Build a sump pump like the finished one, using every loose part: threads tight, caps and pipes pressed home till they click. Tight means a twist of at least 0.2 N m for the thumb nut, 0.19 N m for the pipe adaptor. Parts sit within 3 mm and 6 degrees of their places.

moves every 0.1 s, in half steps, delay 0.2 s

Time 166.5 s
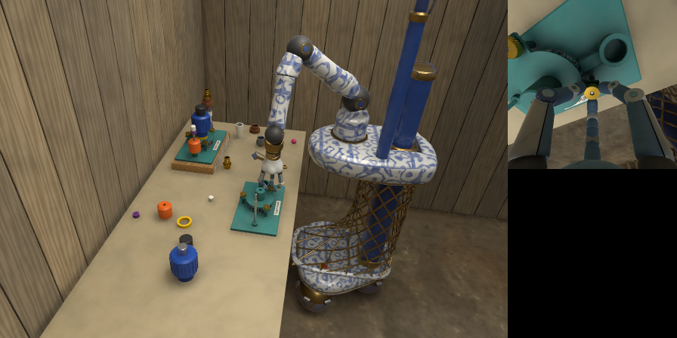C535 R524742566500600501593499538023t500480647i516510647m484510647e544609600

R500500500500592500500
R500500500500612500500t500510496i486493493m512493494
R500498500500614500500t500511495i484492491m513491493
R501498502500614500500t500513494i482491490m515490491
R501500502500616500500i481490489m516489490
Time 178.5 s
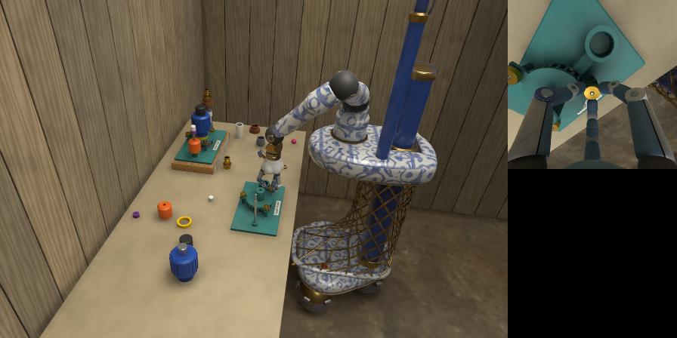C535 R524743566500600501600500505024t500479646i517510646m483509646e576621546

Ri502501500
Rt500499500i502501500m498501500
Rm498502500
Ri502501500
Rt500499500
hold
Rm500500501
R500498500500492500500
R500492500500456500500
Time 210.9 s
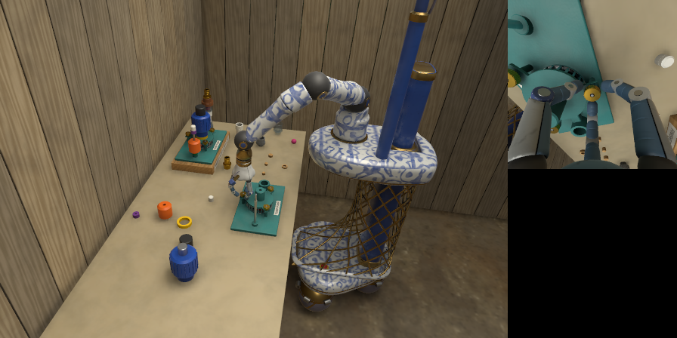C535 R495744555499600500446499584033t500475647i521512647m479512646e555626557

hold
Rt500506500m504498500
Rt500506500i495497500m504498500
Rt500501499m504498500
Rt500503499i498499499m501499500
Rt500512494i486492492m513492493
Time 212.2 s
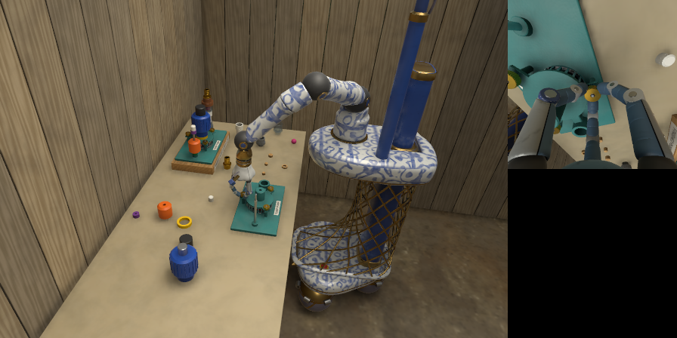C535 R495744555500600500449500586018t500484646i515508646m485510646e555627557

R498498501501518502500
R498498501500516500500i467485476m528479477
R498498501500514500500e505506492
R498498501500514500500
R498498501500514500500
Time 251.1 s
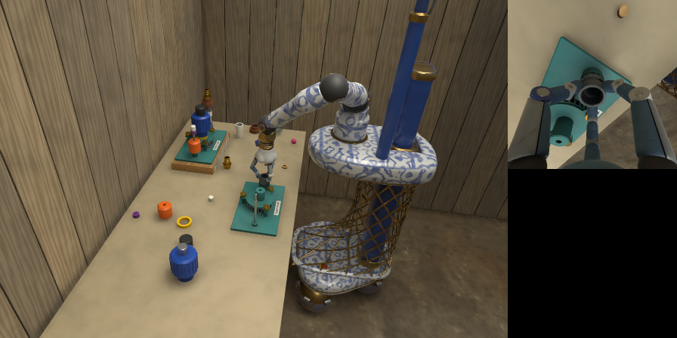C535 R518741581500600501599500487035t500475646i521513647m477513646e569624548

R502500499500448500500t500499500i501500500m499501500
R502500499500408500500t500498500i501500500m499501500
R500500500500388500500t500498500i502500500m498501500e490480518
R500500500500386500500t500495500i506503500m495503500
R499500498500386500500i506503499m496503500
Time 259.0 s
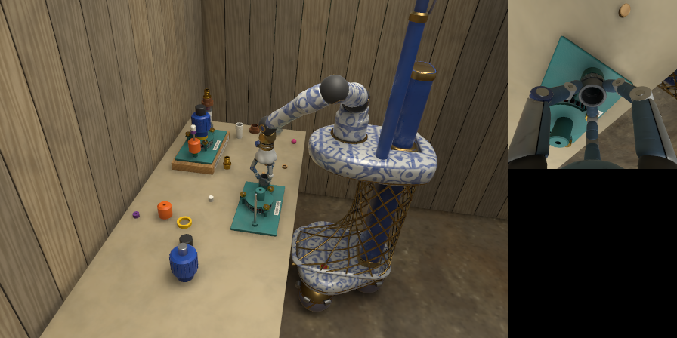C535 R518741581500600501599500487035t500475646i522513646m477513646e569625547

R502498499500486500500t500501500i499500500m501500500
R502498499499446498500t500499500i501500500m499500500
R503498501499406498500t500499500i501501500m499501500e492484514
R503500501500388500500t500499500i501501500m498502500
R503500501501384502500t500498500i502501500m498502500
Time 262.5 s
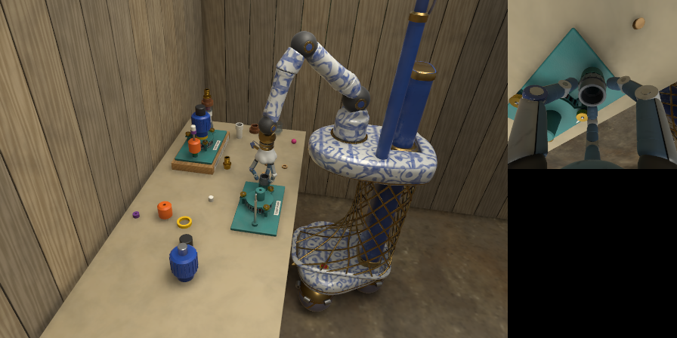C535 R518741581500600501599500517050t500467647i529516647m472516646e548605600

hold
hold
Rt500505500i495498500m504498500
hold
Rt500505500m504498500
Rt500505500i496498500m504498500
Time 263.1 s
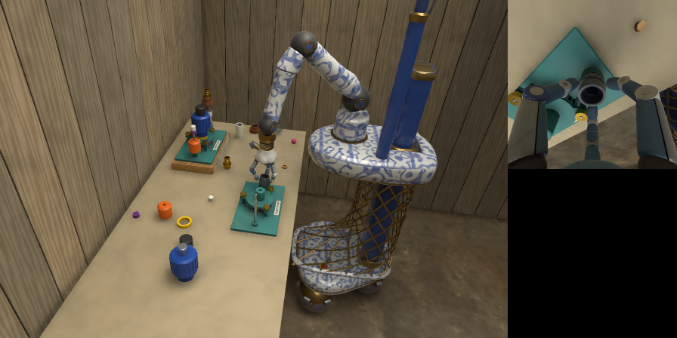C535 R518741581500600501598500518048t500468647i528516647m472516646e547605600

Rt500502500i499499500m501499500
Rt500506498i493496498m506496498
Rt500513495i484491493m515491493
Rt500517492i479488489m521488489
R500498500500526500500t500515493i482489490m518489491
R500498500500570500500t500514494i483490492m517490492
R501498502500600500500
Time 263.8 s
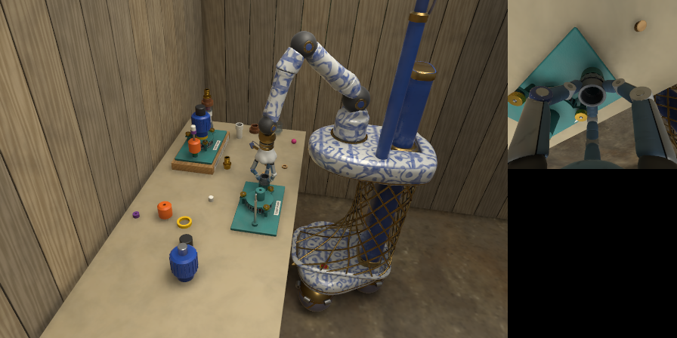C535 R518741581500600501598500518035t500474646i522513646m478513646e547605600

R500498500500608500500i482490491
R500498500500610500500
R500498500500610500500e513498464
R500498500500608500500
R501498502500608500500
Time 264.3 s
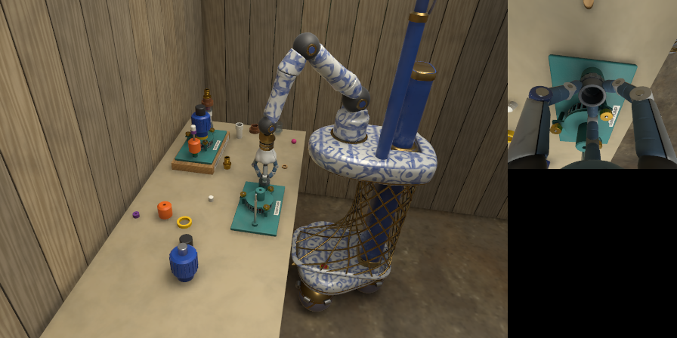C535 R518741581501600500577500436035t500475646i522512646m478513646e550605594

R501498502500608500500
R500498500500608500500
R500498500500608500500e515506460
R500498500500608500500
R500498500500608500500
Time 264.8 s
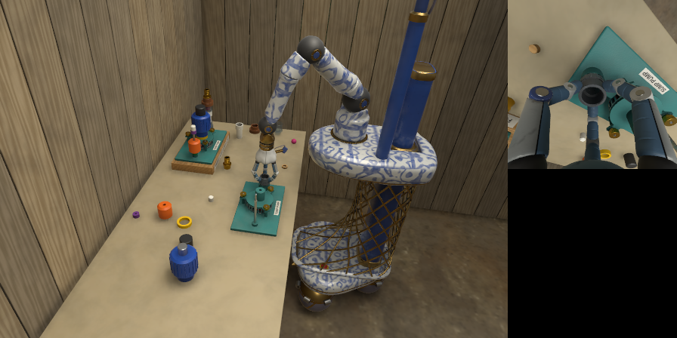C535 R518741581500600499484499401035t500475646i522512646m478513646e552605585

R500498500500608500500
R500500500500610500500i482491491m516488491
R500500500500610500500
R501498502500608500500e519514458
R501500502500608500500
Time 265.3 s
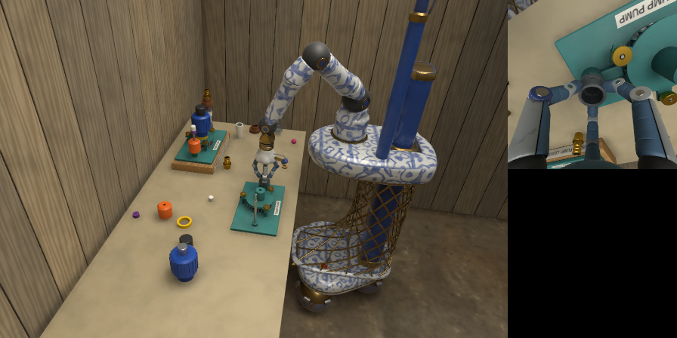C535 R518741580500600499406499465035t500474646i522512646m478513646e556607575

R503500501500608500500
R503498501500608500500
R503500501500608500500e518520461
R503500501500608500500
R500500500500610500500
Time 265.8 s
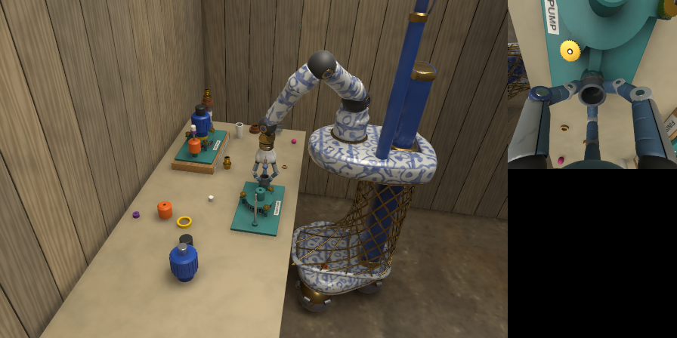C535 R517742581499600499422500563035t500475646i522513646m478513645e560611565

R500498500502610499500
R502498499502608499500e517524466
R502500499500608500500t500515494i481490491m518488491
R502500499501608502500
R500498500500610500500e516522473
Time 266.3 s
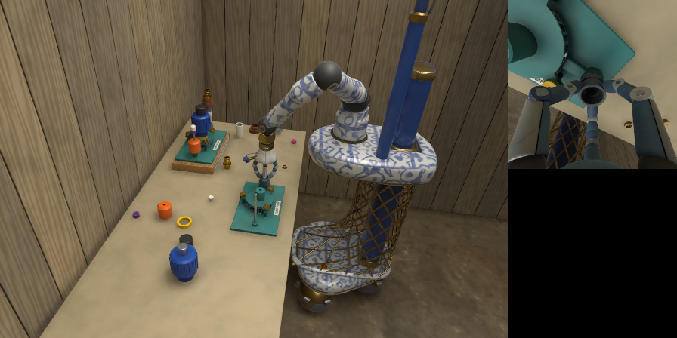C535 R517742581500600501516500599035t500475646i522513646m478513645e565618555

R500498500500584500500
R500498500500538500500
R500498500500510500500
Rm516487491
hold
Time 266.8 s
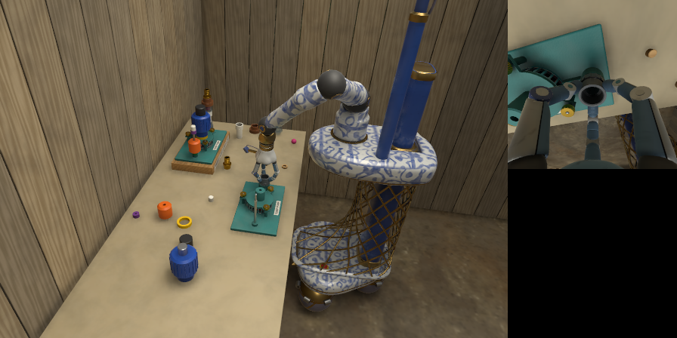C535 R517742581500600501582500558035t500475646i522512646m479514645e567622550

R500498500500504500500
R502498499500514500500
R502498499500522500500
R500498500500526500500
R500498500500526500500t500514494i480493491m514486492
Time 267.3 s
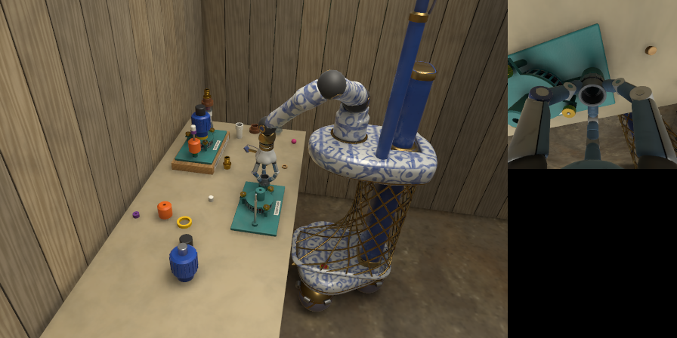C535 R518742581500600501585500553035t500475646i523512646m479514645e567622550

R500498500500524500500
R500498500500524500500
R500498500500526500500
R500498500500520500500
R500498500500510500500i478494490m513484492
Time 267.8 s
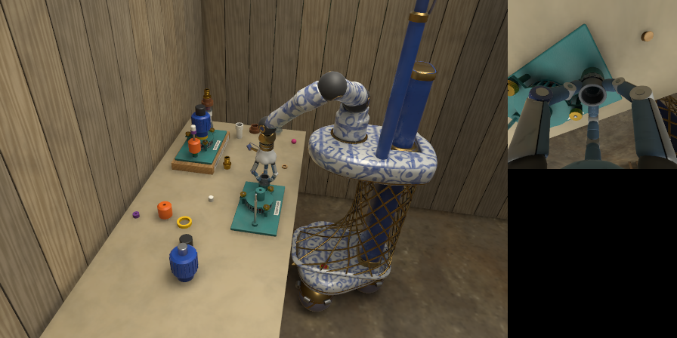C535 R518742581500600501594500533035t500475646i523511646m479514645e568623549

hold
hold
R500498500500504500500i478495490m512484492
R501498502
R501498502500504500500
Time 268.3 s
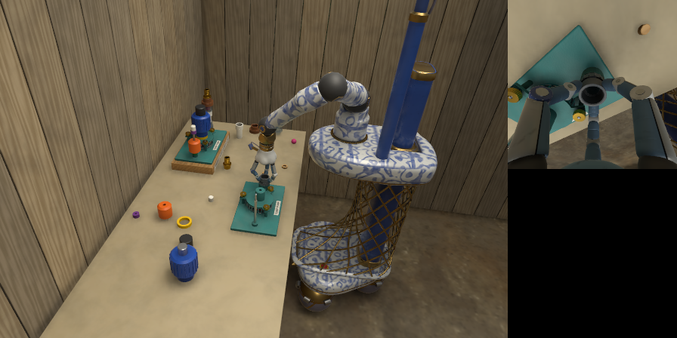C535 R518742581500600501597500525035t500475646i524511646m480514645e568624549

Ri477496490m512483492
R500498500500504500500
hold
hold
Rt500508497i488497496m507492496
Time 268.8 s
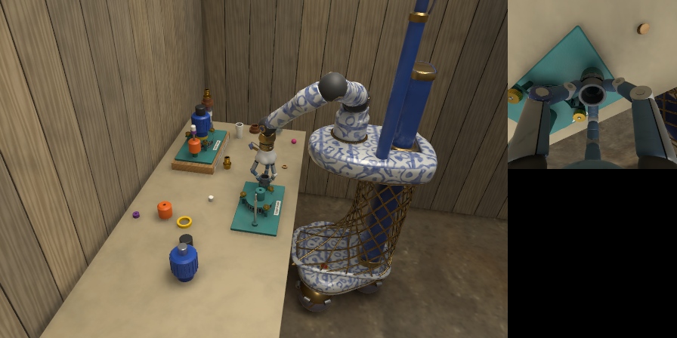C535 R518742581500600501597500523035t500474646i523512646m479514645e568624549

Rt500499500i500499500m501500500
Ri501500500m499500500
Rt500499500i501501500m498500500
Rt500498500i501502500m498500500
Rt500497500i501502500m498501500
Rt500494500i504504500m495502500
Rm494502500
Ri503503500
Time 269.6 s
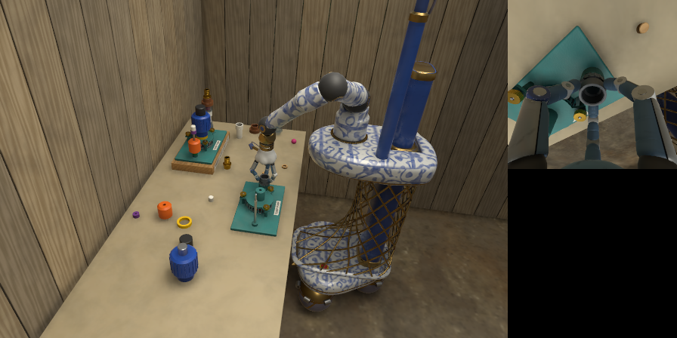C535 R518742581500600501597500522042t500471646i526513646m477515646e568624549

hold
hold
hold
R501472502t500494500i505503500m494503500e514486500
R499444506e524468504
R494432525500496500500e515462517
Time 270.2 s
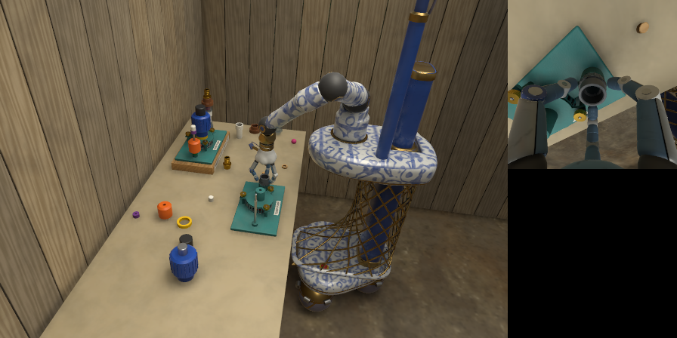C535 R518742581500600501597500522052t500466646i530517647m471517646e568624549

R485434552500490500500e497462530
R475454584499484498500e465474543
R468476612499480498500e438488555
R466488620500478500500
R467488622503478501500
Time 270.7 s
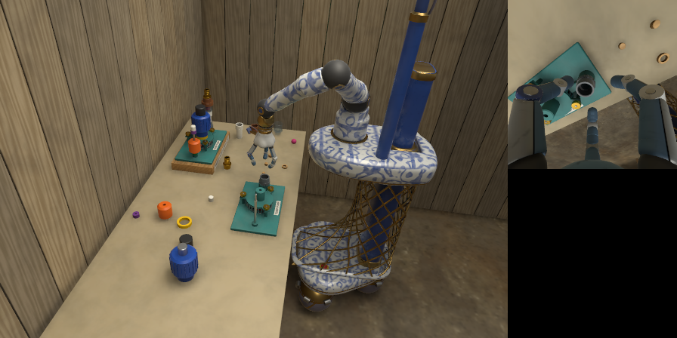C535 R515726592500600500596500529064t500460646i535520647m465520646e568615555

R469488621503478501500
R470492618500478500500
R469492621500478500500e441514575
R468490623501478502500e446518576
R466490620501478502500e452520582
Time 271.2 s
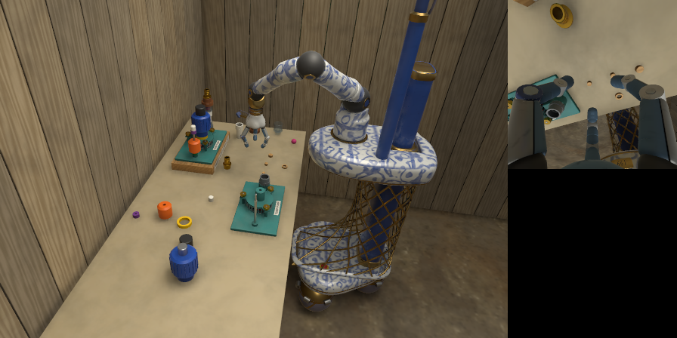C535 R506723625500600500587500549064t500460646i535520647m465520646e550614575

R464488619501478502500e457522586
R464488619501478502500
R465490621501478502500
R467490624501478502500
R468490623501478502500
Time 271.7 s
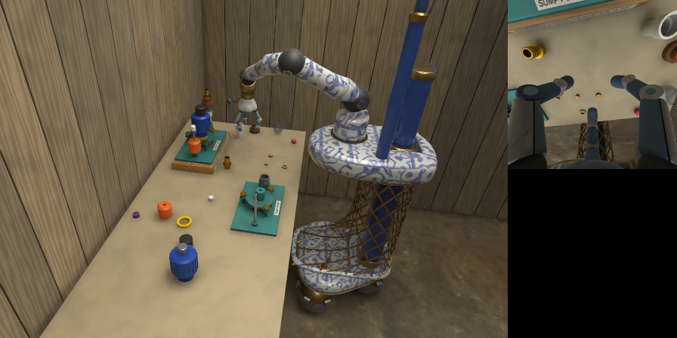C535 R496720659500600500575500567064t500460646i535520647m465520646e536621599

R469494613501480502500e485544597
R469504602501482502500e491550591
R477532573502486503500e491552569
R487558543500492504500
R493558516
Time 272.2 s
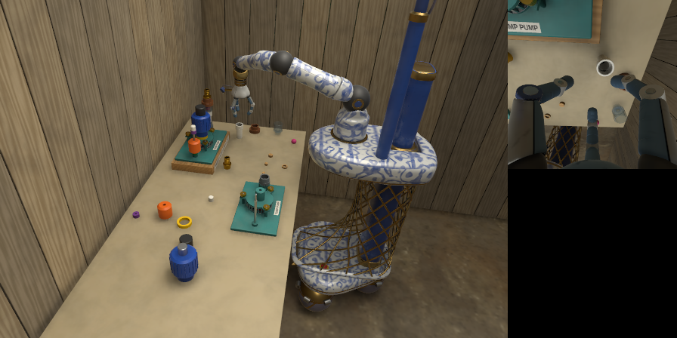C535 R487719691501600500560499580064t500460646i535520647m465520646e531633627

R497544502501500502500
R500526496
R501514497
hold
hold
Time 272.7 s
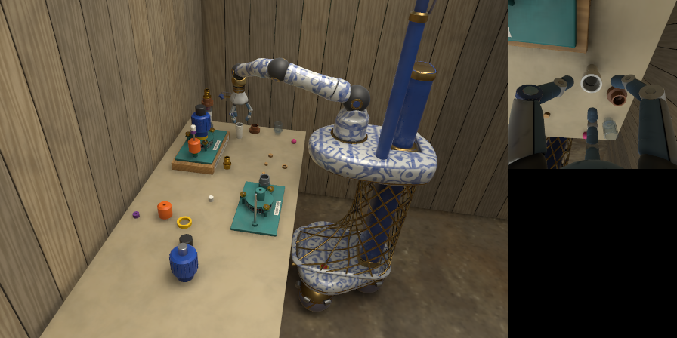C535 R486731697500600500557500582064t500460646i535520647m465520646e529642633

R499500498
hold
hold
hold
R503520498
R505538497
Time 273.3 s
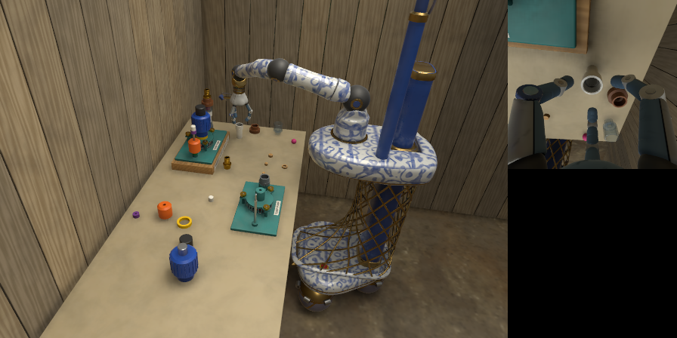C535 R486732697500600501557500582064t500460646i535520647m465520646e529642633

R503542498
R502536499
R502526499
R503516501
hold
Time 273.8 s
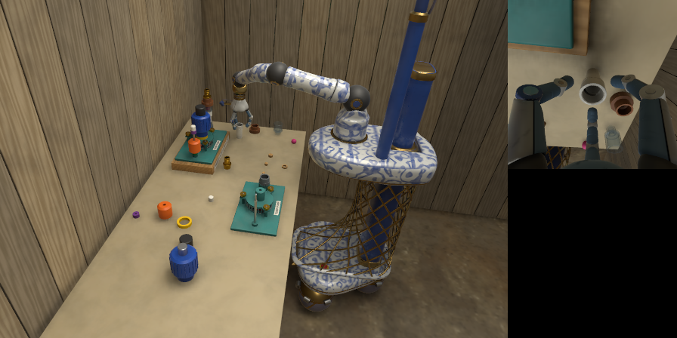C535 R486741696500600501557500582064t500460646i535520647m465520646e529646634

R500500500
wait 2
Rt500502500i497499500m502499500
Rt500505500i496498500m504498500
Ri496498500
Rt500504500i496498500m503498500
Rt500504500i496498500m503498500
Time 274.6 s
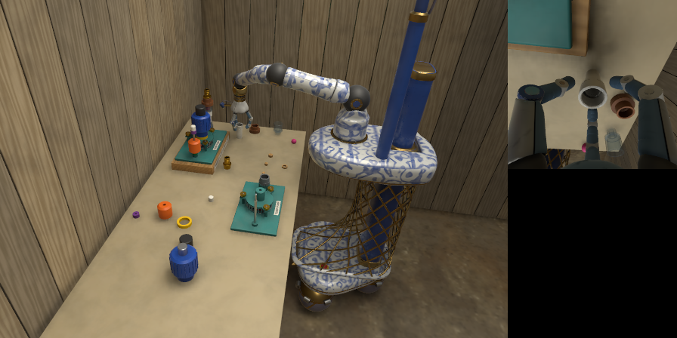C535 R486743696500600501557500582059t500463646i532518647m467519646e528647634

Rt500504500i496498500m503498500
Rt500504500i496497500m503498500
Rt500504500i496497500m503498500
Rt500504500i496498500m503498500
Rt500504500i496498500m503498500
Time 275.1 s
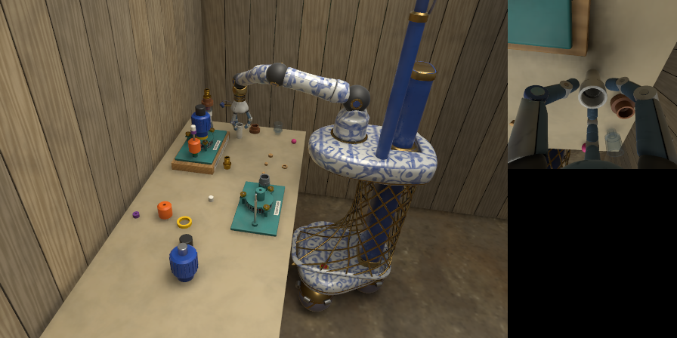C535 R486743696500600501557500582047t500469646i526515647m472517646e528647634

Rt500504500i496498500m503498500
Rt500499500i501500500m503498501
Rt500499500i501500500m503498501
Rt500505498i493496497m505497498
Rt500516494i480489491m517491492
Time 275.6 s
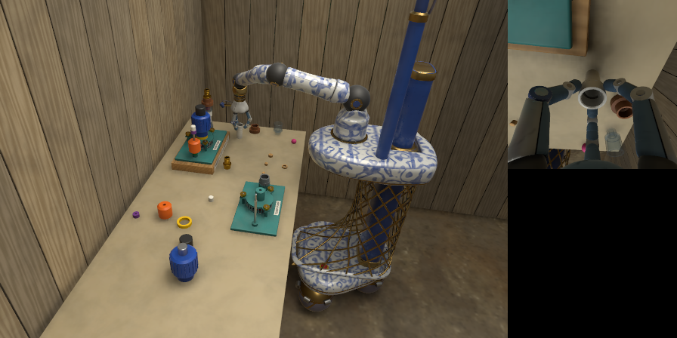C535 R486742696500600501557500582040t500472647i524514647m475514647e528647634

Rt500521491i474485486m522487487
Rt500519492i476486487
R500494500m521487489
R503472501
R503446498
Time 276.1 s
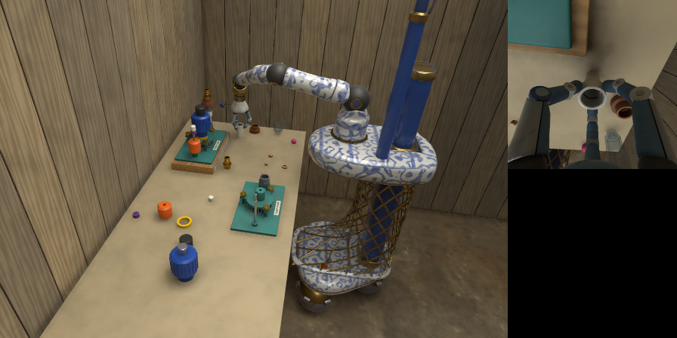C535 R486742696500600501557500582035t500475646i522512646m478513645e528647634

R506424487500498500500m520488489e505454474
R508416471500494500500t500520491i475486486m522487488
R515434437499486498500
R525460407499478498500t500522490i472484484m525485486
R528476390499474498500t500524488i469483480m528484483
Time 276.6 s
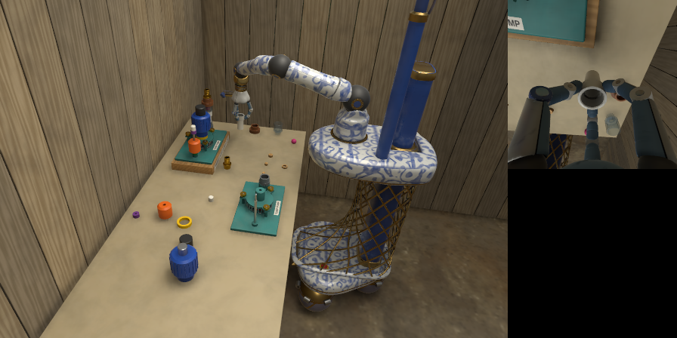C535 R488725692499600501554500584035t500475646i522513646m478513645e530636629

R530480385499472498500t500525487i468482479m529483482
R534480385501472497500e534444411
R535480382501472497500e542448413
R532484381499472498500e547452424
R531486384499472498500e549456432
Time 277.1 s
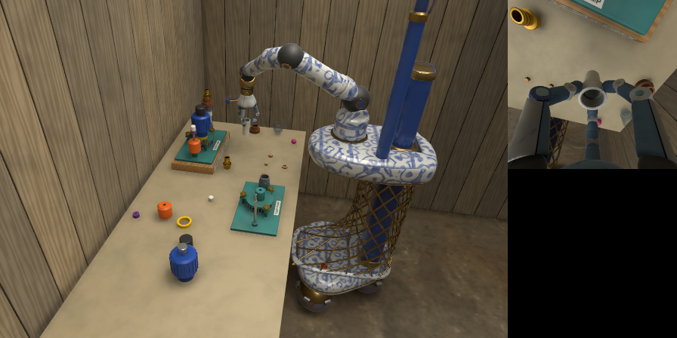C535 R496719661499600501531499595034t500476645i521513646m478513645e537618605

R530484382499474498500e556458435
R530482378498474497500e562460438
R533482376498472497500e566464443
R534482377499472498500
R534482380499472498500
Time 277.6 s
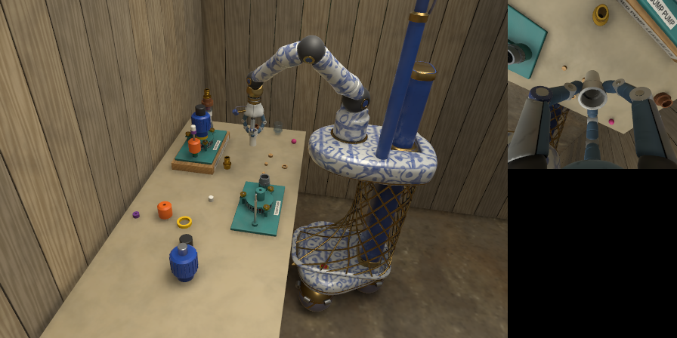C535 R505714628499600500506500600034t500476645i521513646m478513645e552605586

R530484382499472498500
R530482382499474498500
R531482387499474498500t500522490i471482482m526484485e563484465
R529496402500476500500t500518492i475485486m522487489
R522514422499482498500t500517493i477486487m520488490
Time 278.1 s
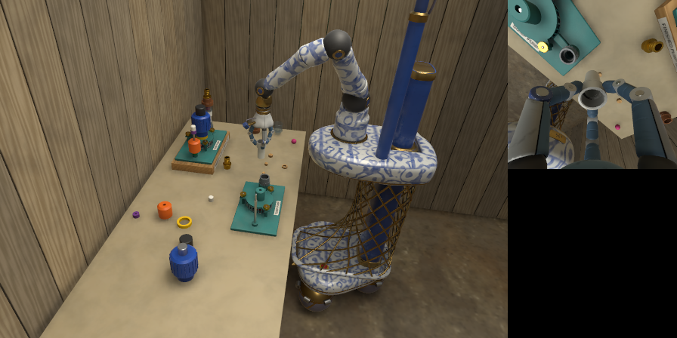C535 R514709595499600500480500598034t500476645i521513646m478513645e572596574

R511536453499490498500
R503550482498494501500t500519492i475485486m522487489
R502542496t500522490i473483483m525485486
R503526501t500524488i470482480m528484483
R500514500t500525487i469481479m529483482
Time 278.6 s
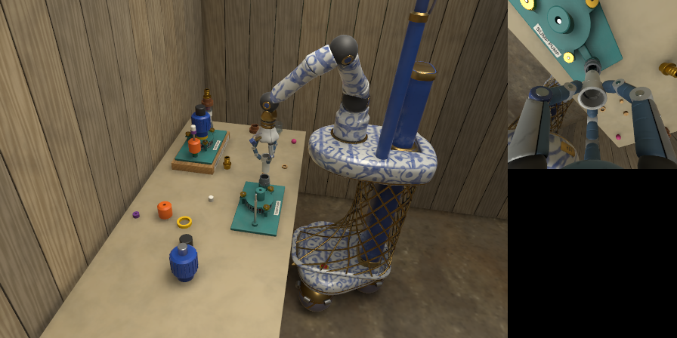C535 R518717581499600500468499595035t500475646i521513646m478513646e576598567

R498508501t500520491i475484485m523487488
R498504501t500518493i477486488m520488490
hold
Rt500518492i477486487
hold
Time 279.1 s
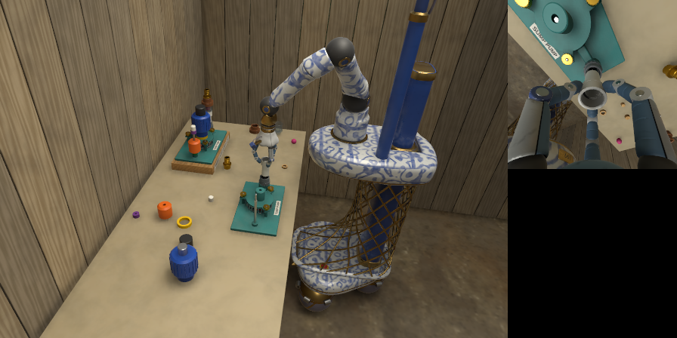C535 R518721581499600500468500595035t500475646i521513646m477513646e574600567

hold
R498508501
R497518499
R497520499
R497520499
R498520501498500501500
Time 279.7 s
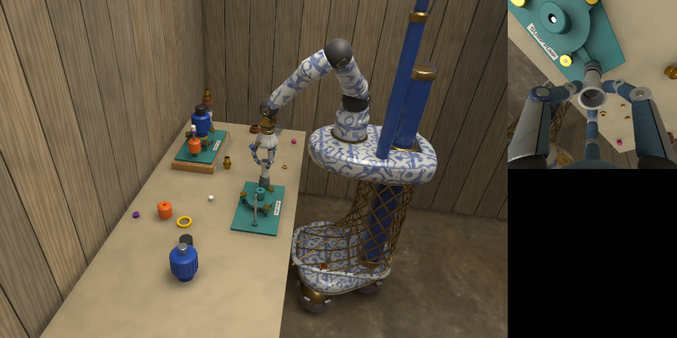C535 R517723581499600500468500595035t500475646i521513646m477513646e572601566

R500520500
R501518502
R501516502
R499512503t500519491i476485486m522488489
R498510501t500522490i473483484m525486487
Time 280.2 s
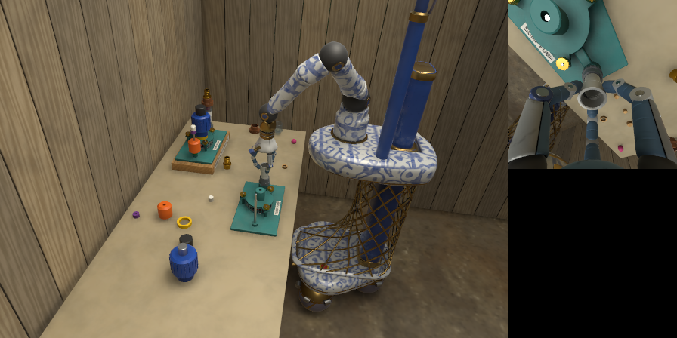C535 R517728581499600499468500595035t500475646i521513646m477513645e569604566

Rt499525488i470482481m528485484
Rt499526487i469481480m529484483
hold
hold
R498506501
R498504501
R498502501
R498500501
R498498501
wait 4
R500502500t500514495i483489492m516491494
R500504500t500499500i499500500m501500500
Ri501500500m499500500
Rt500499500i501501500m499501500
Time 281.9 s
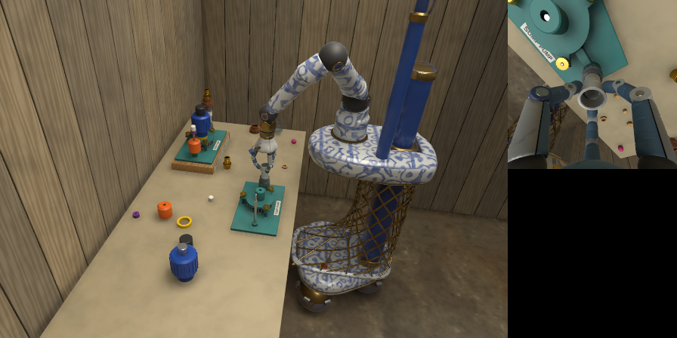C535 R517728581499600499468500595035t500475646i521513646m477513646e568604566

R500500500t500499500i501501500m499501500
R500490500t500498500i502501500m498501500
R500468500t500491500i509505500m492505500e521488499
R502446503t500485500i513507500m488507500
R507434515t500487500i512506500
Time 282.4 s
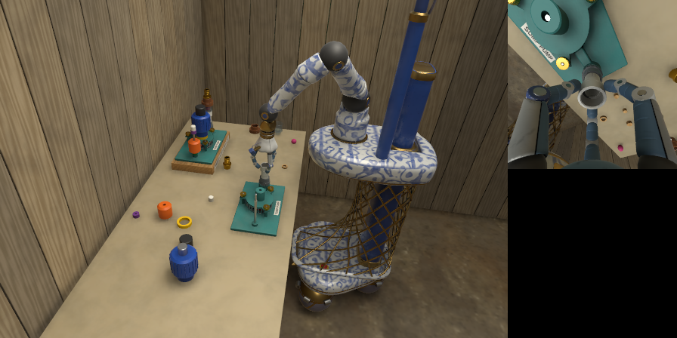C535 R517727581499600499468500595042t500471646i524515646m474515646e569604566

R508434535i508504500
R508460570
R513488600
R516504617e472490546
R521508621502498499500
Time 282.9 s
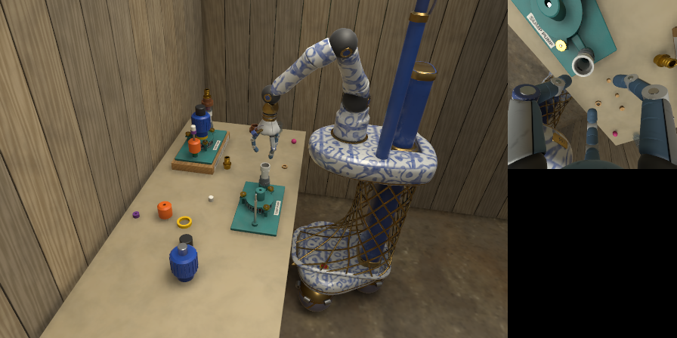C535 R519713592498600499468501595070t500457646i537522646m463521646e576595573

R522512623
R522512626
R521510624502500499500
R521508621
R522508623502498499500e459514559
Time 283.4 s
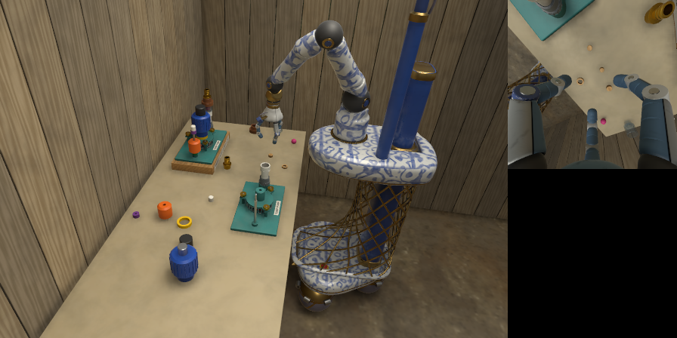C535 R524716626499600499467501594071t500457646i538522646m463521646e567592589

R522508626
R523508624
R522508623
R520506622
R520506622503498501500
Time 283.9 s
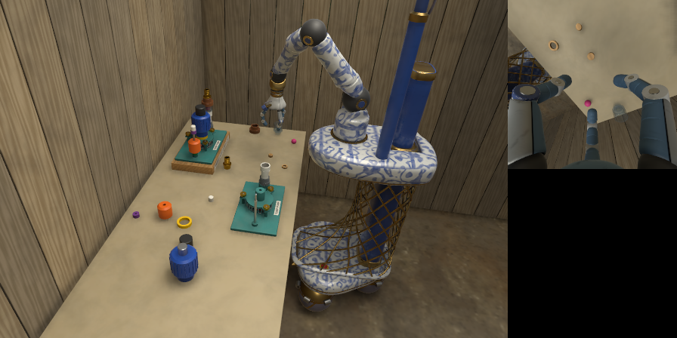C535 R531718660499600499466501594071t500457646i538522646m463521646e556596608

R521508624e473536574
R521510621e475542574
R519514613502500499500e484542576
R517522603
R512544573503500501500
